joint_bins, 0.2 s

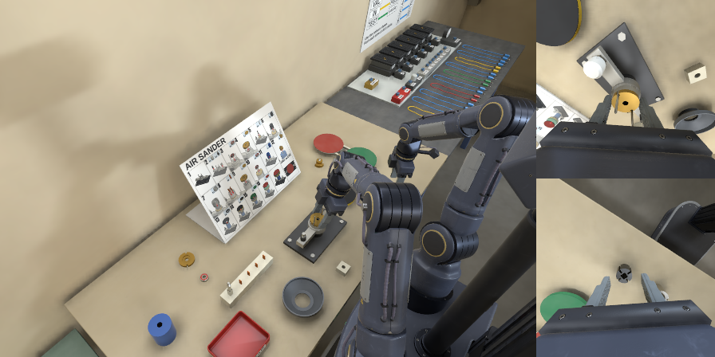R joints 26 5 -14 115 -19 48 -64, 290 -442 61, 0 0 -100, -57 82 0, 55. L joints -64 55 -19 82 -15 65 109, 402 -120 86, 18 23 -96, -79 61 0, 49. Torso joints 480. Base. Camera 89 508 969, 44 -54 -72, -77 -63 -1

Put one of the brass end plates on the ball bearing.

128 128 128 128 128 128 128 126 128 128 128 127 128 128 128 149 128 128 128 128
